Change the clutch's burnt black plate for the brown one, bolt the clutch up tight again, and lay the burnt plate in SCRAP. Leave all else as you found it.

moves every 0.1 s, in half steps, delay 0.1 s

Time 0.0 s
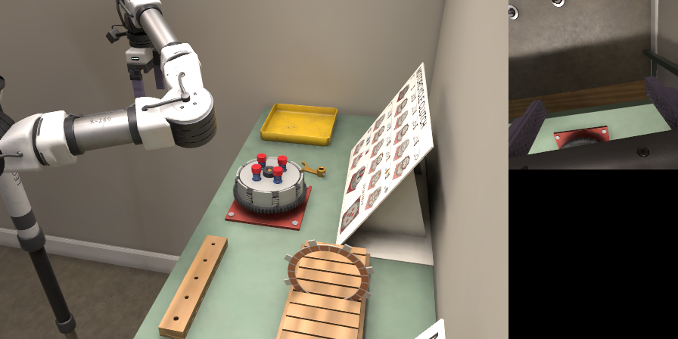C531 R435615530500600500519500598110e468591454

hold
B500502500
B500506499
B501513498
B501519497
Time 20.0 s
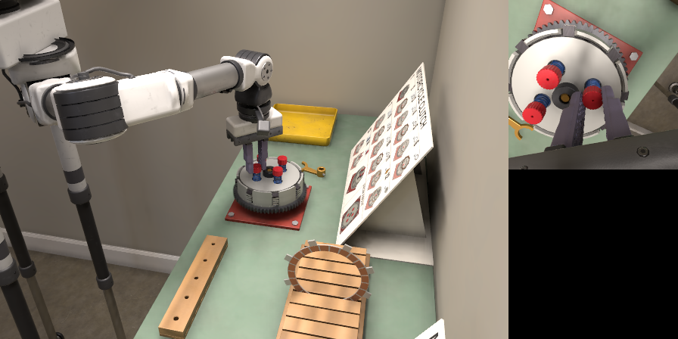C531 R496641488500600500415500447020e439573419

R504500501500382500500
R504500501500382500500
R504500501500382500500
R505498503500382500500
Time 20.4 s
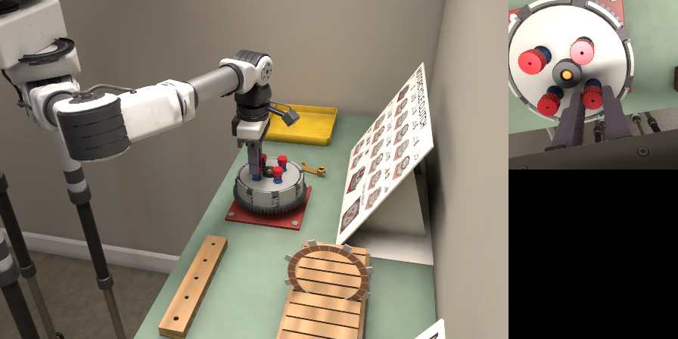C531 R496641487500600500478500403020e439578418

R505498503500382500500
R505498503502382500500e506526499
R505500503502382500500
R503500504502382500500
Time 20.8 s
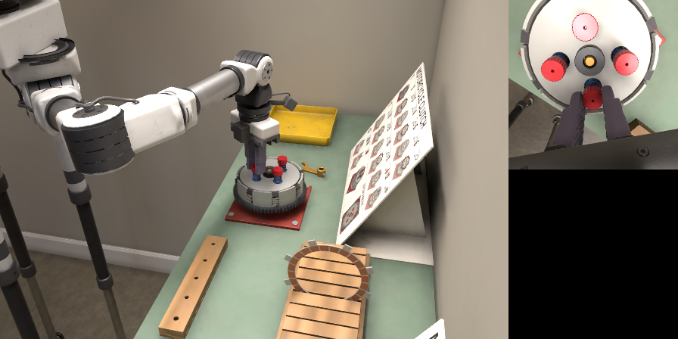C531 R497641487500600499570500429020e440583417

R503500506502382500500
R503500506502382500500
R501500506502382500500
R501500506502380502500
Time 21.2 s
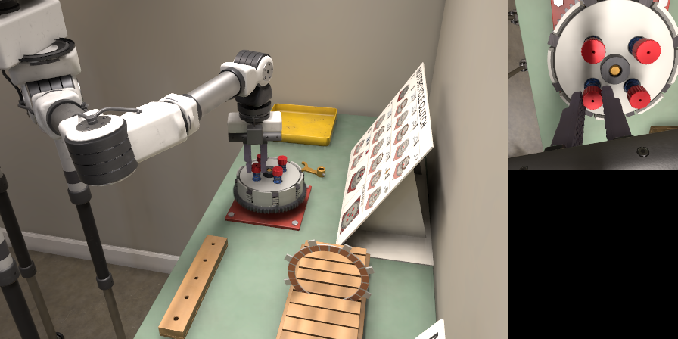C531 R497641487500600499600500509020e440587417

R499500506502380502500e504524499
R499500506502382502500
R499500506500382502500
R497500507500382502500
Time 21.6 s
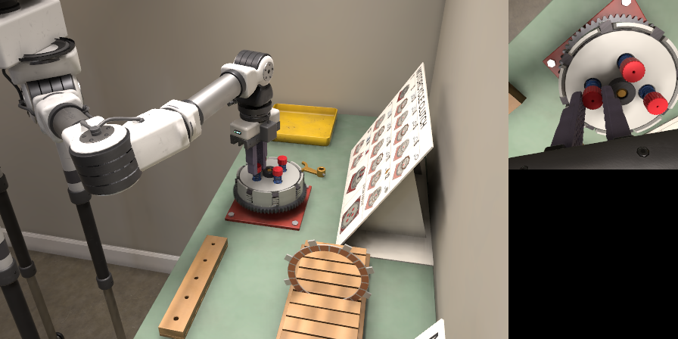C531 R497641487500600500564500577020e441591417

R497500505500382502500
R497500505500388502514
R497500505500418502500
R499500504500452502500
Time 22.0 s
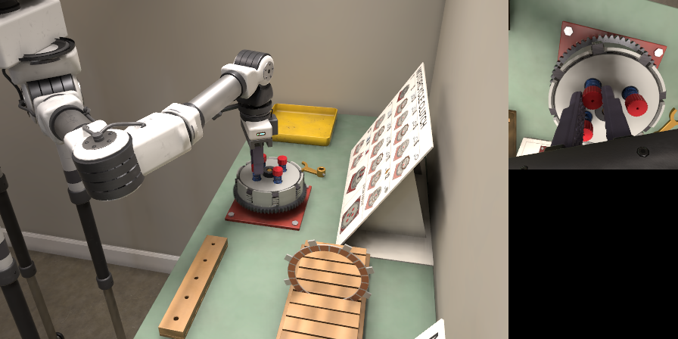C531 R497641488500600500471500596020e441593417

R499502504500478502500
R498502502500502500500
R500500498500550500500e498502498
R500498498500594500500
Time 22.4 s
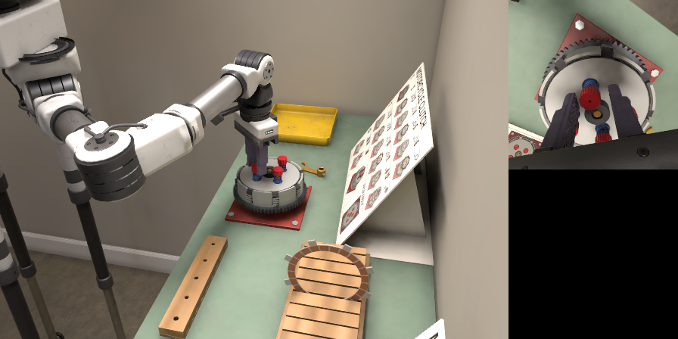C531 R497641488500600500451500587034e442594417

R502498500500614500500
R500500500500618502500
R500500500500618502500
R500500498500618500500e498488500
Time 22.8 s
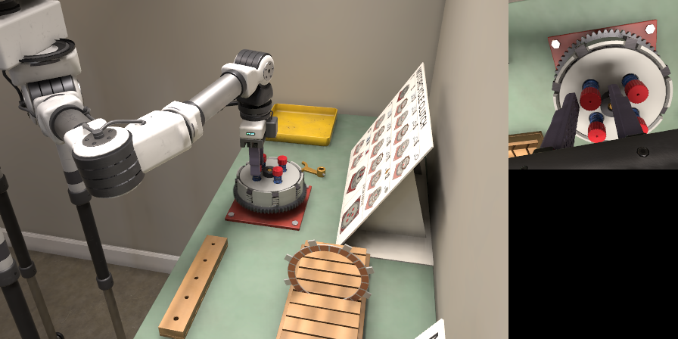C531 R497641488500600500529500596034e442592417

R498500498500618500500
R498500500500618500500
R498500500500618500500
R498500500500618500500e498490500
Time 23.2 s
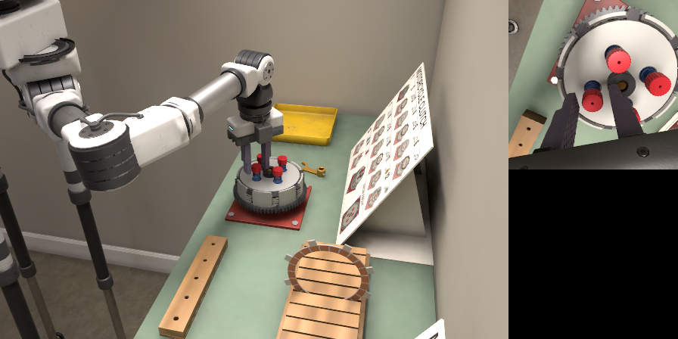C531 R497641488500600500593500537034e441588417

R500498502500618500500
R502498502500618500500
R502500500500618500500
R500500500500618500500
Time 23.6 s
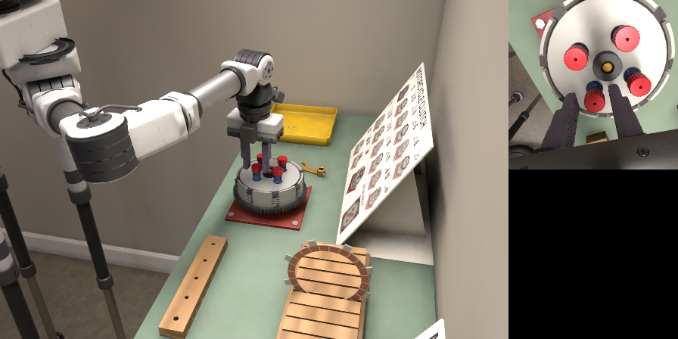C531 R497641488500600500587500451034e440585417

R500500500500616500500
R500500500500616500500
R500500500500618500500e496478503
R500500498500618500500
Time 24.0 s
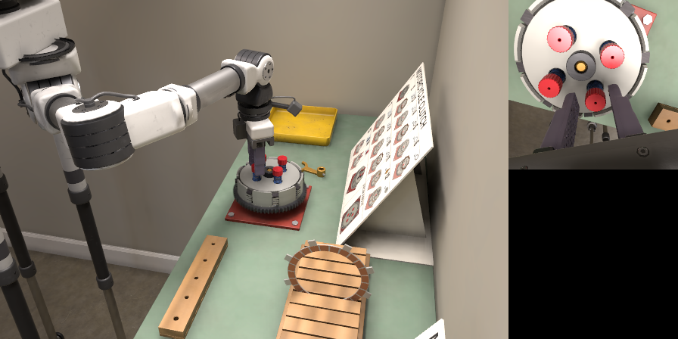C531 R497641488500600500517500402034e440580418

R500500500498618500500
R500500500498618500500e499478504
R500500500500618500500
R500500500500618500500
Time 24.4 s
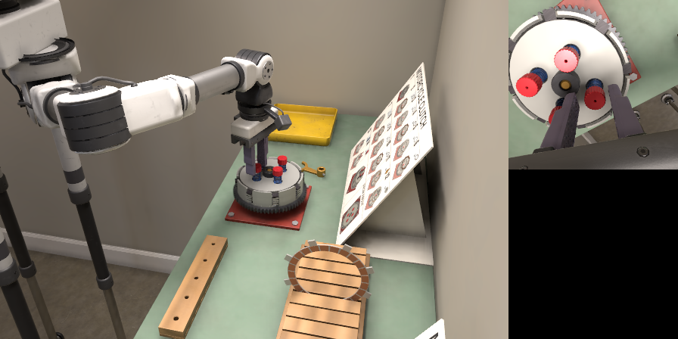C531 R497641488500600499443500418034e439575419

R500500500500618500500
R500500500500612500466
R500500500500582500500
R500500500500548500500
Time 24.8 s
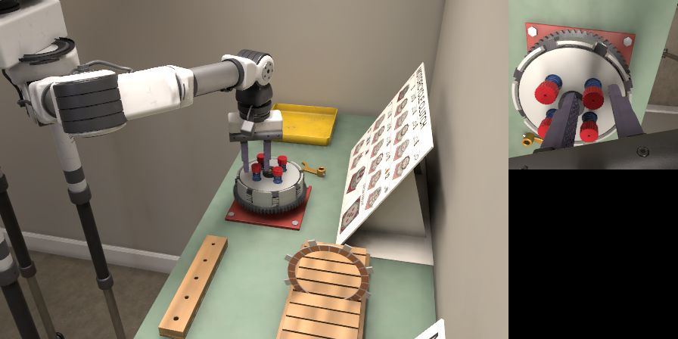C531 R497641488500600500400500503034e438568421

R500502498500520500500
hold
hold
R500502500500500500500
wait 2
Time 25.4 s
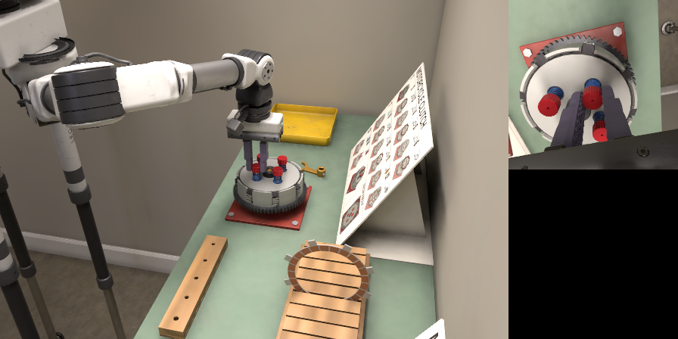C531 R497641488500600500403500525020e438566421

R500500500500450500500
R502500500500400500500e504534489
R502500500500384500500
R502500502500382500500
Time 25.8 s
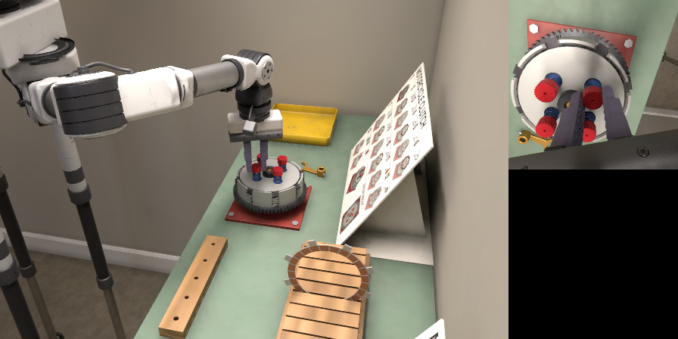C531 R497641488500600500403500477020e439569420

R504500501500382500500
R504500501500382500500
R506500501500382500500
R506500501500382500500
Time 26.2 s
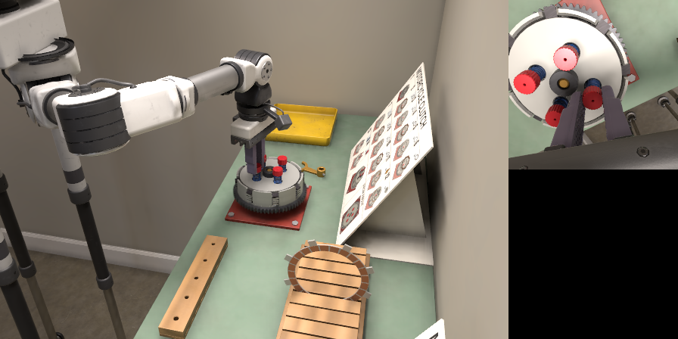C531 R496641488500600499446499416020e439575419

R507500503502382500500e505532495
R505502503502380500500
R505502505502380498500
R505502505502382498500
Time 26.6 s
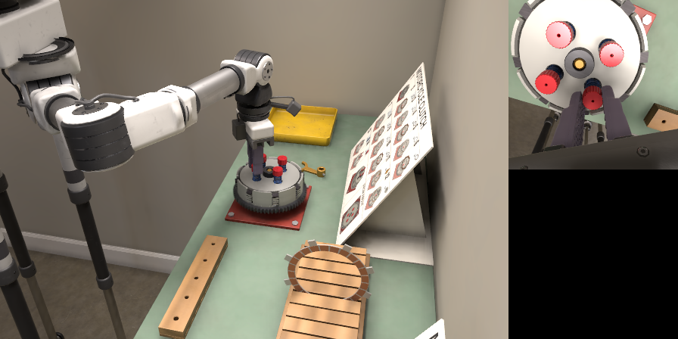C531 R496641487500600499543499410020e440581418

R505502507502382500500
R503500508502380500500
R503500508502380500500e506526501
R502500510502382500500
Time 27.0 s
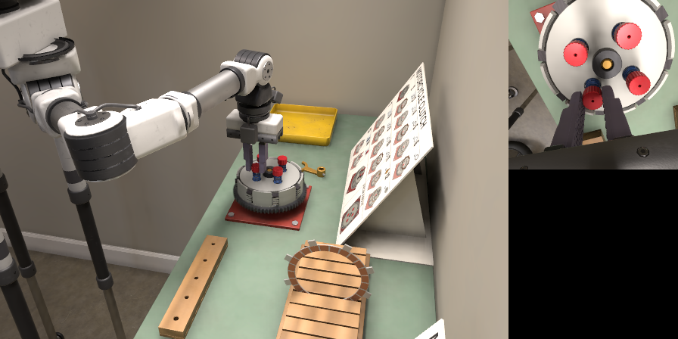C531 R497641487500600499597500476020e440585417

R502500510502382502500
R502500510502380502500
R500500510502380502500
R499500508502380502500
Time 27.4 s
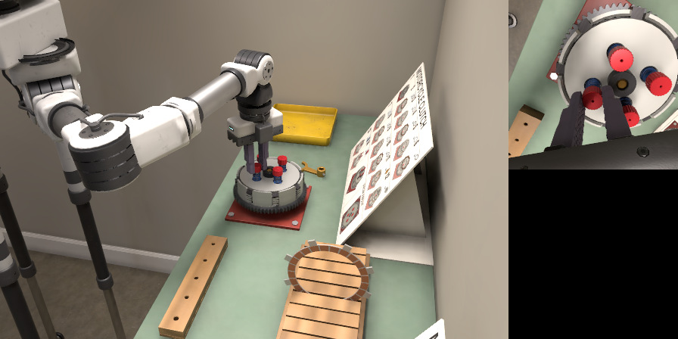C531 R497641487500600499580500561020e441589417

R497500509502380502500
R497500507502382502500
R497500507502382502500
R499500506500386502515
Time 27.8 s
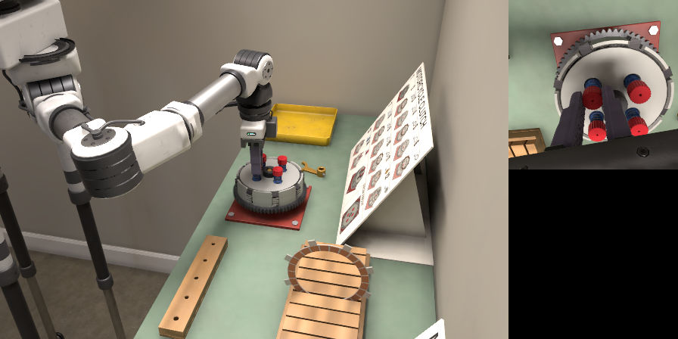C531 R497641488501600500503500600020e441592417

R499500504500416502514e504516501
R499500504500452502500
R499500504500478502500
R500500500500502502500
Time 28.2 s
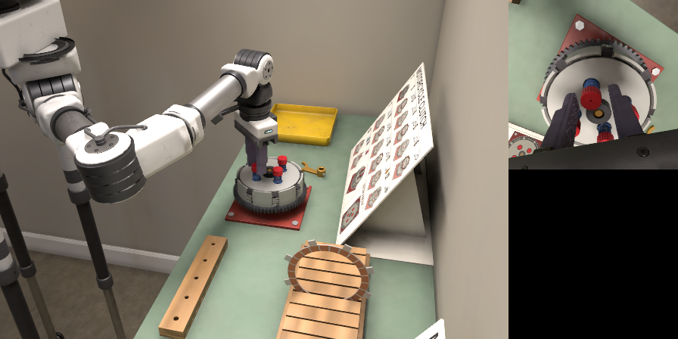C531 R497641488500600500451500587034e442595417

R500500500500550500500
R500500500500594500500
R500500500500614500500
R500500500500618500500
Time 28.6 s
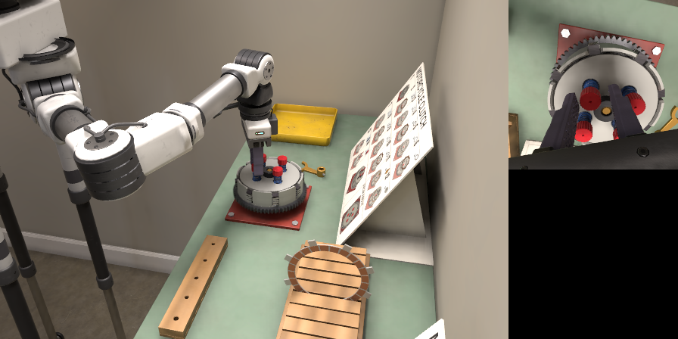C531 R497641488500600500496500600034e442593417

R500500500500618500500
R500500500500618500500e495492497
R500500498500618500500
R500500498500618500500
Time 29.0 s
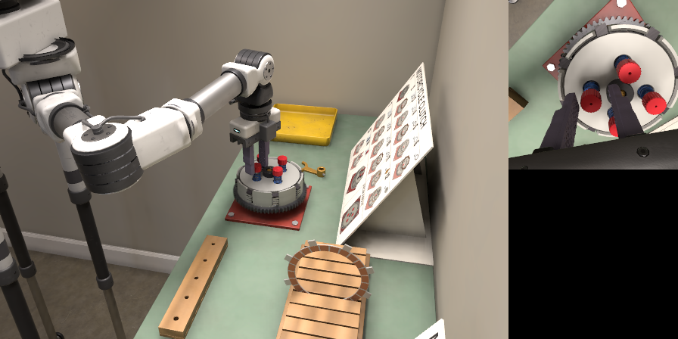C531 R497641488500600500575500566034e441590417

R500498500500618500500
R500498500500618500500
R500500500500618500500
R500500500500618498500e498490500
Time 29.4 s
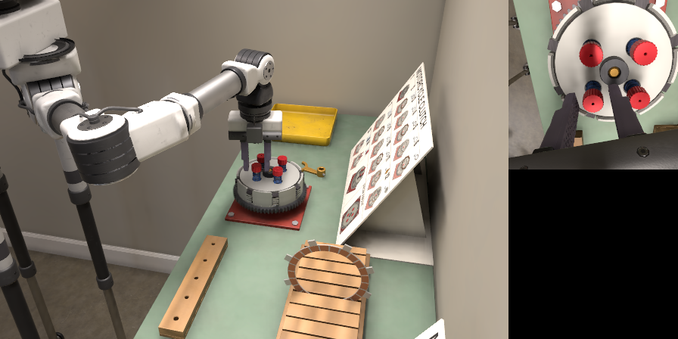C531 R497641488500600500600500494034e441586417

R500500500500618498500
R500500502500618500500
R500500500500616500500
R500500500500616500500
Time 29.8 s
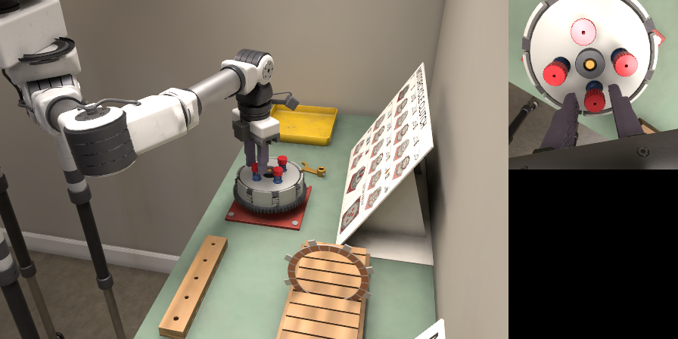C531 R497641488500600500558500418034e440583418

R500500500500618500500
R500500500500618500500
R500500500500618500500
R500500500500618500500
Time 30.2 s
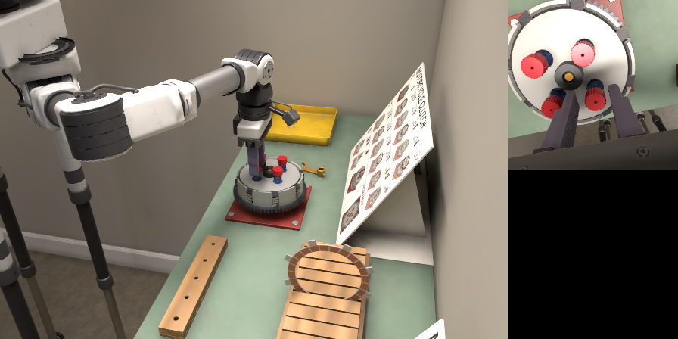C531 R497641488500600500462500407034e440578418

R500500500500618500500
R500500500500618500500e497476507
R500498500500618500500
R500498500500612500466
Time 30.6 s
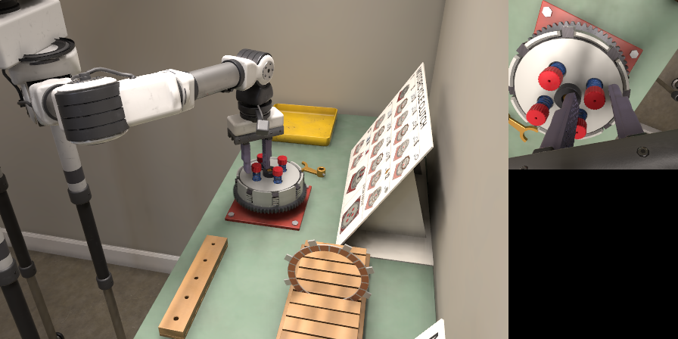C531 R497641488500600500404500471034e439572420

R500498500500582500500
R500500500500548500500
R500500498500520500500
hold
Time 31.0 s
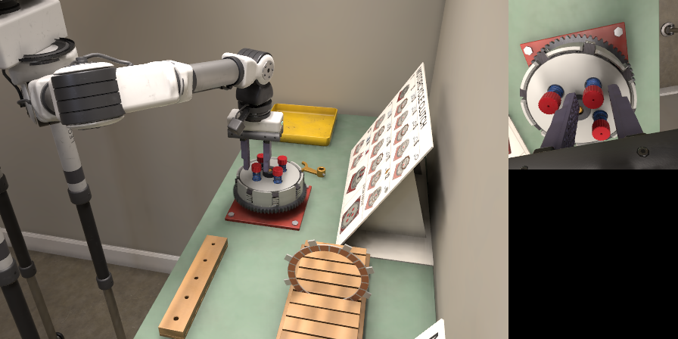C531 R497641488500600500403500524026e438566421

R500500500
R500500500500500500500
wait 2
R502500500500450500500e503520493
R502500502500402500500
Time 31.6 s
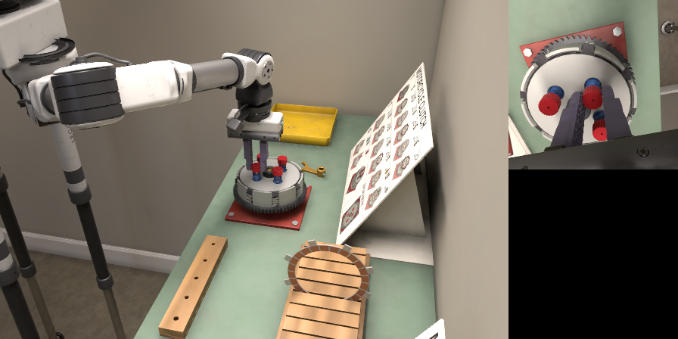C531 R497641488500600500402500520020e438566421

R502500502500384500500
R502500502500380500500
R502500502500380500500
R504500501500382500500
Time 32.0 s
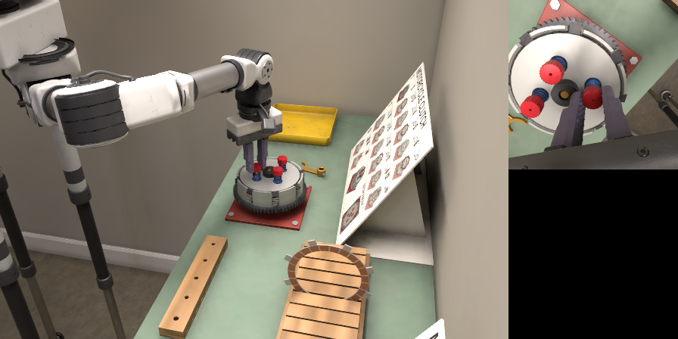C531 R496641488500600500422499438020e439573419

R504502501500382500500
R505502503502382500500e508534497
R505502503502380500500
R505502503502380500500
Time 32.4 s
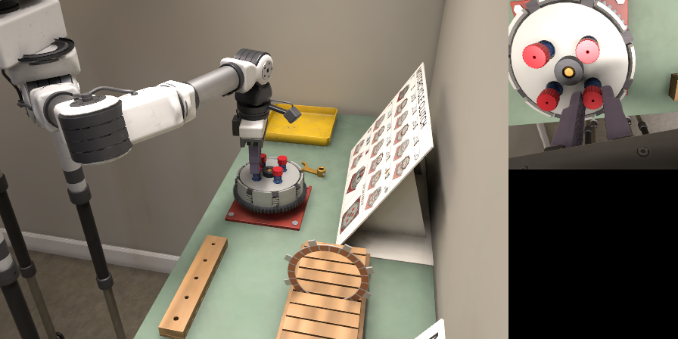C531 R496641487499600499499499400020e439579418

R505502505502380500500
R505502505502380500500
R505502507502382500500
R505502507502382500500
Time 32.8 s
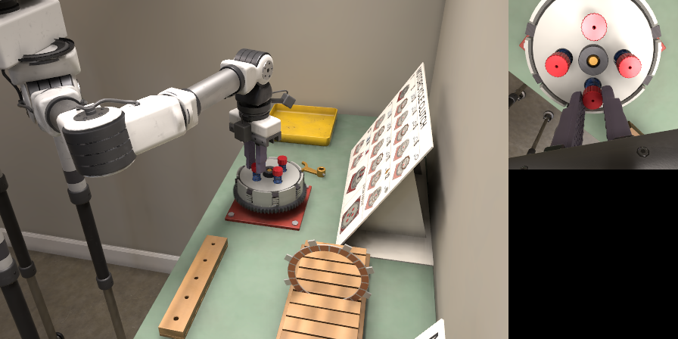C531 R497641487500600499577499437020e440583417

R503502508502380500500
R503502508502380500500e504530497
R503502508502380502500
R501500508502380502500
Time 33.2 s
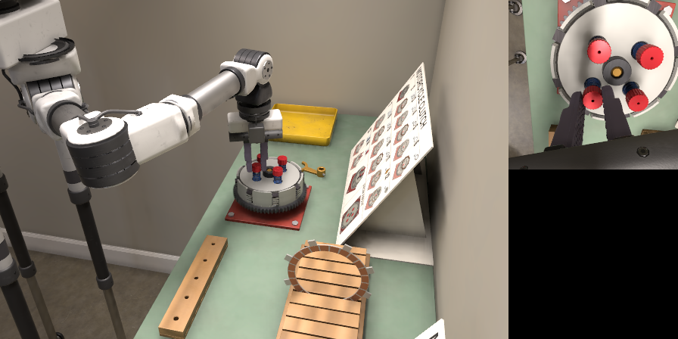C531 R497641487501600499598500520020e441588417

R501500508502380502500
R499500506502380502500
R499500506502382500500
R499500506502382500500
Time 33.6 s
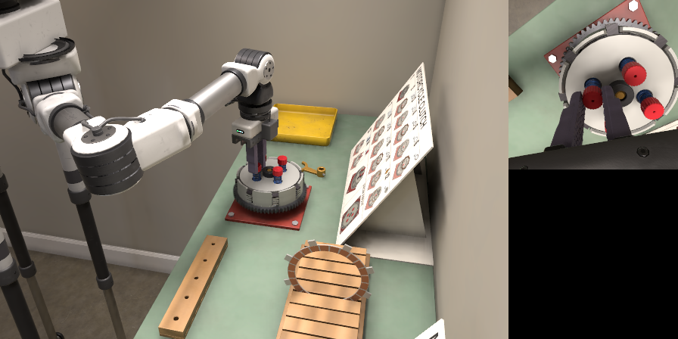C531 R497641487500600499545501589020e441591417

R499502506502380502500
R499502504500386502500
R499500504500418500500e502518500
R498500502500452500500
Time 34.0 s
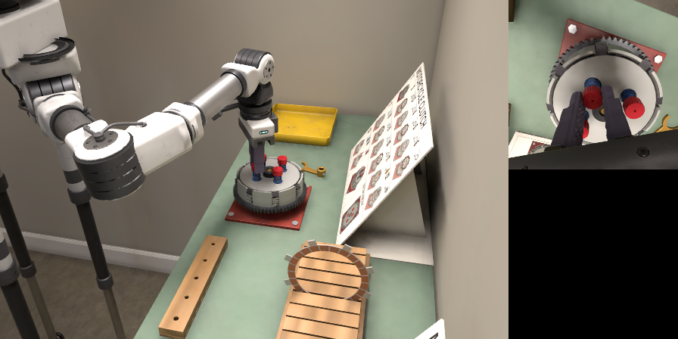C531 R497641488500600500464501593020e442593417

R500496502502476502500
R500490500
R500488500500500500500
R500490500
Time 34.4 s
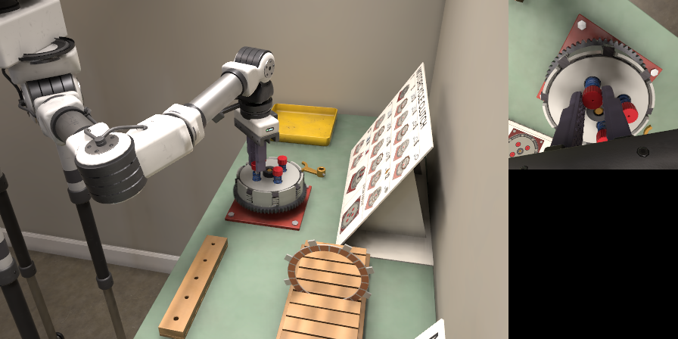C531 R497639488500600500450499587020e442595418

hold
hold
hold
R500474498
R499452494500506500500e496462501
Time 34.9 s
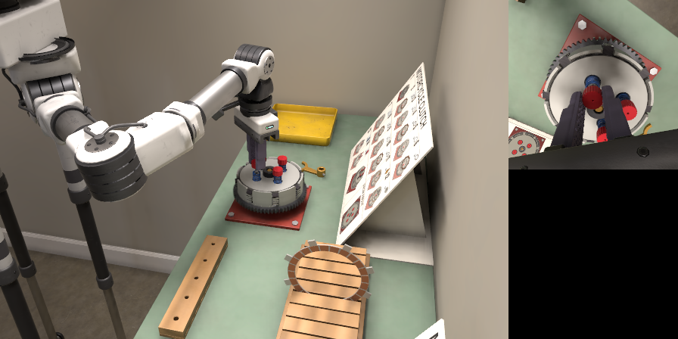C531 R497638488500600500451500587020e442594418

R493454479500532500500e474438490
R482470464500564500500e454440481
R472488452500590500500e441464473
R463502445500606500500
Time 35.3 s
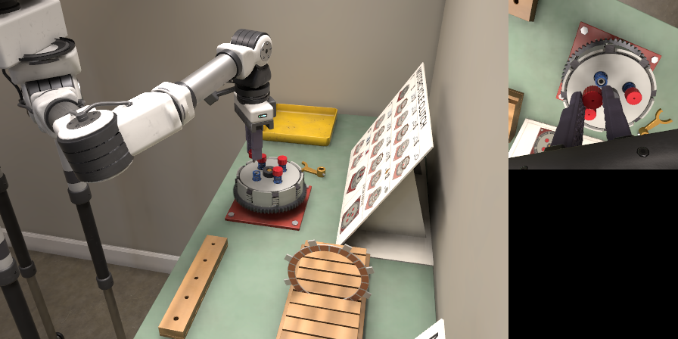C531 R495630483500600500474500596020e437583416

R460506441500612500500
R460506441500612500500
R460506441500614500500
R460508439500614500500
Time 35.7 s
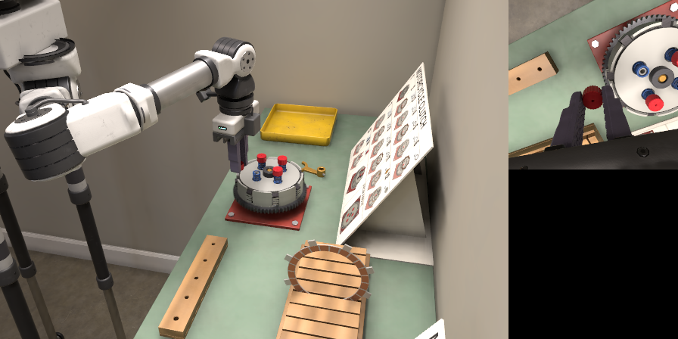C531 R487630471500600500553500585020e421579409

R460508439500612500500
R460512439500612500500
R466526449500612500500e436504490
R473542460500610500500e450510492
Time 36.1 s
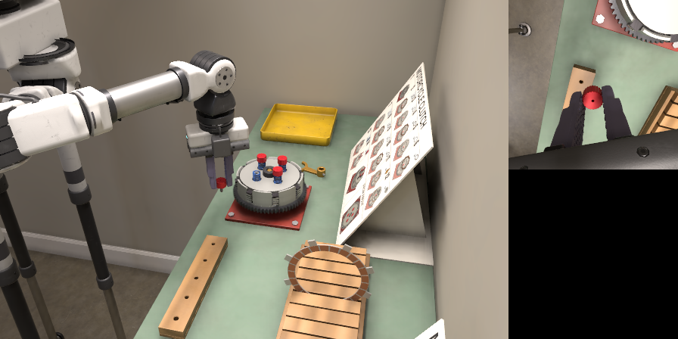C531 R478632458500600500599500515020e404575406

R484562474500598500500e471512494
R494572489500580500500
R497564496500556500500
R498546498500534500500
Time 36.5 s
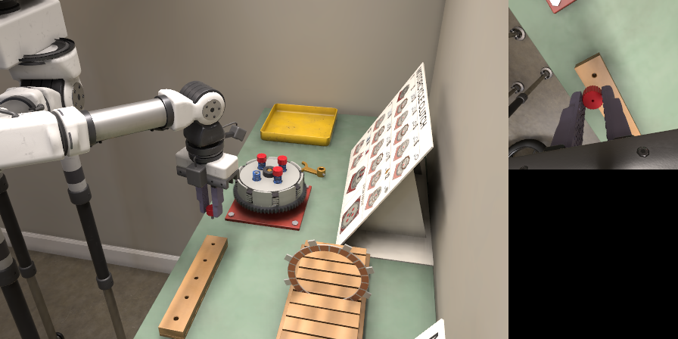C531 R474645451500600500584500445020e397578405

R498524500500516500500
R500506500
hold
R500500500500500500500
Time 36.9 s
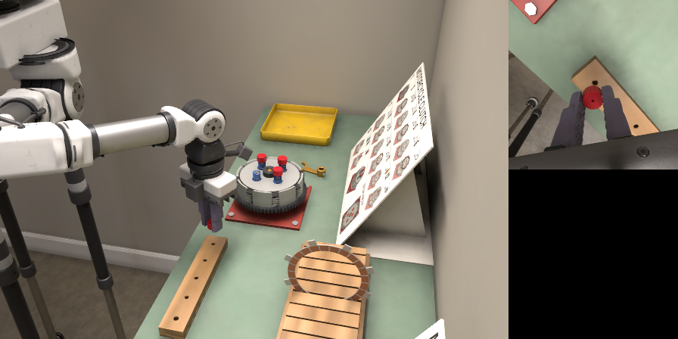C531 R474651451500600500574500432020e398580405

R500500500
R500502500
R499520496
R499538494
R499540494
R497532496500500500515
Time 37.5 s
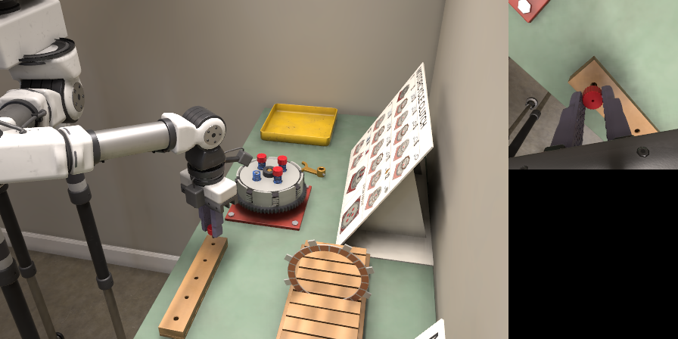C531 R474656451500600500574500432020e398582404

R498522498500500498514
R500520500
hold
hold
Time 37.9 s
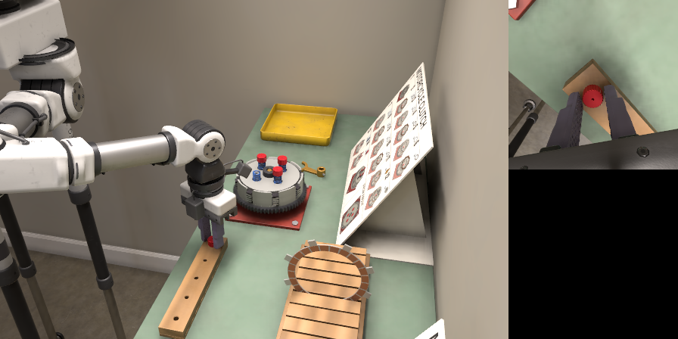C531 R474661450501600500574500432033e398585404

hold
hold
hold
R502474500500504500500
R505448503500512500505
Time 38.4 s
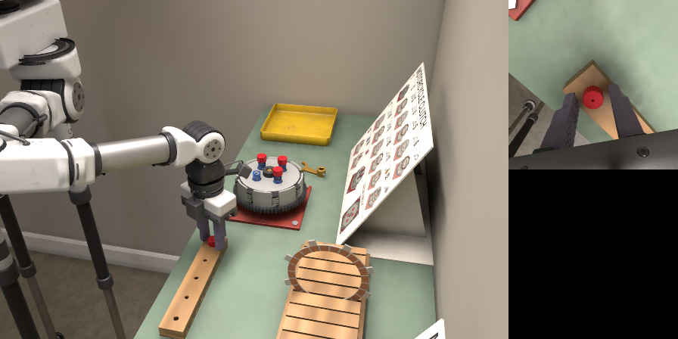C531 R474661450501600500574499432034e398585404

R507430509500534502500
R510422515500558502500
R518416524500580500497
R529414532500596500500
